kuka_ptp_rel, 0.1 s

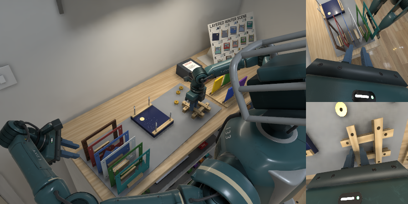R joints 95 59 -114 110 -94 71 -127, 420 -275 843, 0 0 -100, -3 -100 0, 17. L joints 96 55 -91 58 -50 105 -119, 495 349 1027, -23 -60 -77, -79 57 -20, 24. Torso joints 367. Base. Camera 9 515 1694, 48 -55 -69, -73 -68 3

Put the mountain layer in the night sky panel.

R: GRIP(12.3)
L: PTP_REL {A1 -1.59, A2 0.77, A3 0.25, A4 -0.38, A5 1.83, A6 -0.95, A7 1.39}
